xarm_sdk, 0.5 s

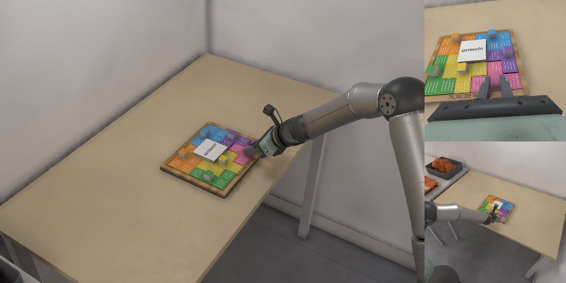R 647 -295 35, 74 0 -67, 1 -100 0, 21. Base. Camera 130 688 965, 43 -64 -63, -83 -55 -1
arm.set_servo_cartesian([647.1, -294.5, 35.2, 180.0, -47.8, 0.4])
arm.set_gripper_position(161)
base.move(0.0, 0.0, 0.0)

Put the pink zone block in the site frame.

arm.set_servo_cartesian([647.6, -294.4, 32.7, 180.0, -48.0, 0.4])
arm.set_gripper_position(307)
base.move(0.0, -0.2, 0.0)
